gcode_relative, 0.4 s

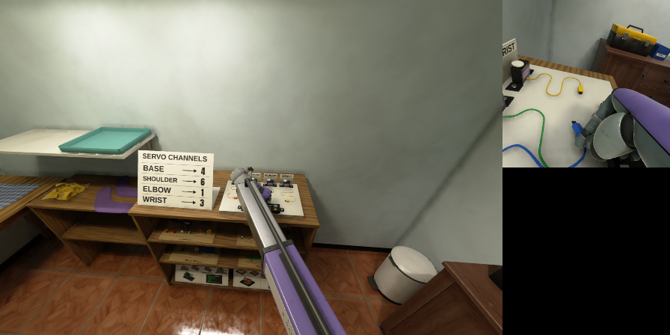R 750 310 34, 36 -8 -93, -16 -99 2, 0, tips 9 51 119, 21 34 112, 5 34 72, -8 29 65, -18 31 57. Base. Camera 42 197 705, 81 23 -55, 27 -96 0

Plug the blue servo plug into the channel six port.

G91 G1 X0.0 Y0.0 Z0.0 A0.0 B0.0 C0.0 S15.4
M100 (thumb) 0.6 -24.9 3.5
M100 (index) -4.1 25.9 4.1
M100 (middle) -0.3 2.5 9.6
M100 (ring) 0.0 1.9 9.1
M100 (little) -0.2 0.5 5.3
